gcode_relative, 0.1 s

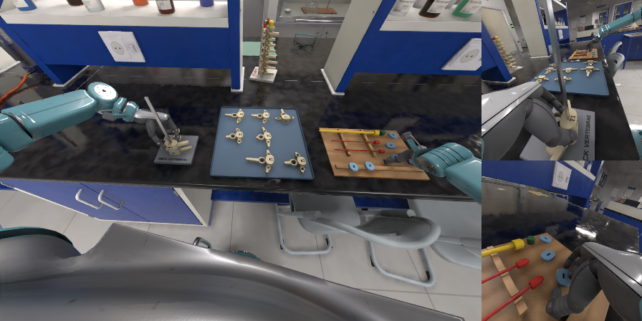R 604 -467 6, 36 24 -90, 55 -84 0, 28, tips 16 17 107, 16 77 107, 6 43 74. L 443 350 68, -33 -41 -85, -75 66 -3, 24, tips 15 -16 124, 15 -66 126, 7 -45 62. Base. Head 13 55. Camera 120 17 507, 56 13 -82, 23 -97 0

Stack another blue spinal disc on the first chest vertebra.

T1 G91 G1 X-0.4 Y-0.5 Z-0.4 A0.0 B0.0 C0.0 S21.1
T1 M100 (thumb) 0.5 1.7 0.4
T1 M100 (index) 0.0 -1.0 0.5
T2 G91 G1 X0.0 Y0.0 Z0.5 A0.0 B0.0 C0.0 S10.2
T2 M100 (thumb) -1.0 5.5 0.5
T2 M100 (index) -0.5 -4.5 1.0
